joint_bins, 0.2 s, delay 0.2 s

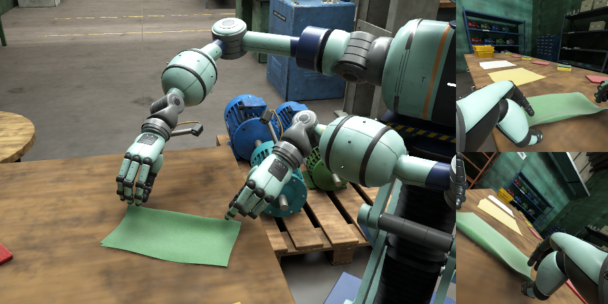R joints -45 94 28 99 125 -10 -44, 572 -473 35, 46 8 -89, 82 36 45, 31, tips 15 24 124, 21 70 125, 3 69 125, -12 70 122. L joints 75 -18 -91 82 17 -90 133, 501 -293 37, 36 -51 -78, -91 -39 -16, 17, tips 15 -24 125, 15 -69 125, 6 -44 74, -10 -40 66. Torso joints 319. Camera 1062 81 521, -73 -50 -47, -57 82 0

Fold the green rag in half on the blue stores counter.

128 126 131 127 127 123 128 81 128 128 128 128 128 128 128 128 128 128 128 128 130 128 128 130 131 126 129 45 128 128 128 128 128 128 128 128 128 128 128 128 129
